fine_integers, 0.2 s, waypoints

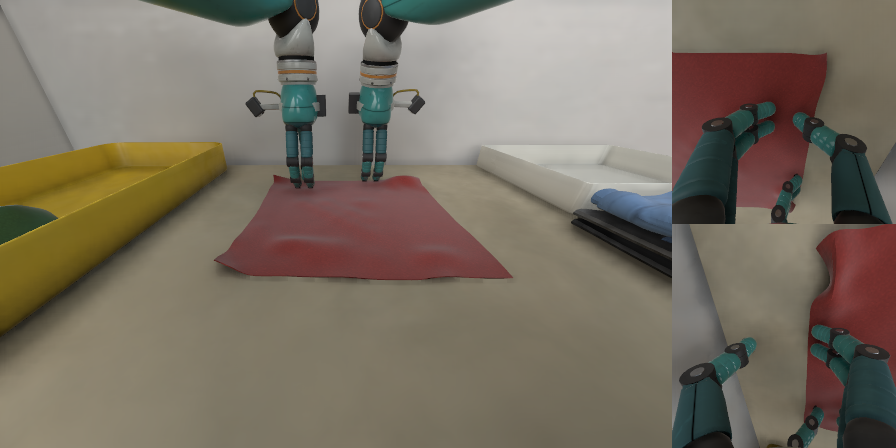R 679 -67 29, 24 0 -97, -97 0 -24, 61, tips 0 -40 145, 12 38 147, -12 38 147. L 616 58 23, 1 -1 -100, 100 0 1, 19, tips 0 19 146, 12 -17 147, -12 -18 147. Base. Head 0 29. Camera 187 0 157, 88 0 -48, 0 -100 0
67923,-6692,2910,-20895,20902,-2581,6081,0,-3969,14542,1152,3828,14665,-1151,3816,14655,61593,5832,2277,22102,22143,75,1907,0,1864,14571,1151,-1728,14662,-1152,-1777,14652,0,0,0,16,4998

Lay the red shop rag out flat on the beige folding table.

67925,-6693,2920,-20893,20900,-2577,6085,0,-3960,14547,1151,3889,14651,-1152,3842,14613,61593,5835,2014,22095,22148,79,1935,0,1906,14618,1151,-1762,14672,-1151,-1747,14669,1,-1,0,16,5015
